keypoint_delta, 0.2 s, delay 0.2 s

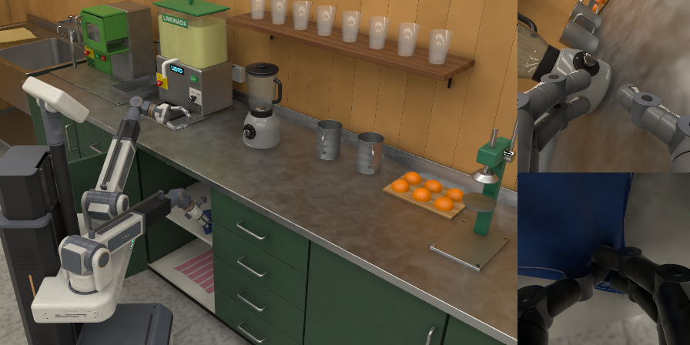R -234 1527 2236, 48 81 33, 56 1 -83, 0, tips 0 -5 143, 12 -1 143, -12 9 146. L -314 1041 2330, 94 18 -28, -29 84 -45, 20, tips 0 19 146, 12 -18 146, -12 -18 146. Camera 2073, 0 49 87, 100 -1 0

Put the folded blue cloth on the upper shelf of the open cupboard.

R495490498500499502500499502t500515491i500493497m500483492 L500500500499504498501496502t500500500i500500500m500499501
